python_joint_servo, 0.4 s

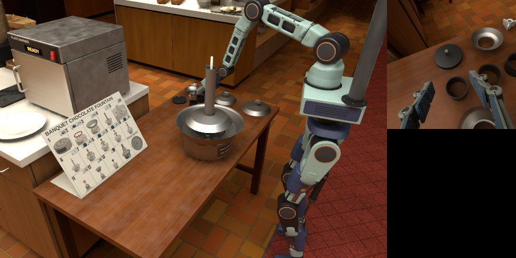R joints 23 70 0 92 -3 -27 1, 668 -262 97, 66 -25 -71, -35 -94 0, 68. Torso joints 450. Base. Camera 151 1313 923, 27 -80 -54, -95 -33 1
arm.servo_j([0.401, 1.219, 0.001, 1.602, -0.057, -0.463, 0.023])
arm.gripper.move(0.068)
torso.move(0.450)
base.move(0.000, 0.000, 0.000)

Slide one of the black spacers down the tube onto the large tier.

arm.servo_j([0.496, 1.321, 0.070, 1.475, -0.242, -0.439, 0.024])
